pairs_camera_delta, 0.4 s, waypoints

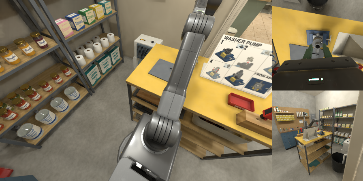R 449 -391 784, 0 56 83, 96 23 -16, 35. Base. Head 29 54. Camera 1519, 0 -58 -81

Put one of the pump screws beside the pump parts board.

position x=+7 y=+9 z=+1 rotation rx=-0.4 ry=+15.4 rz=+21.6 grip=-7 | base forward=+0 left=+0 turn_left=+0.0 | head pan=-0.1 tilt=-0.1
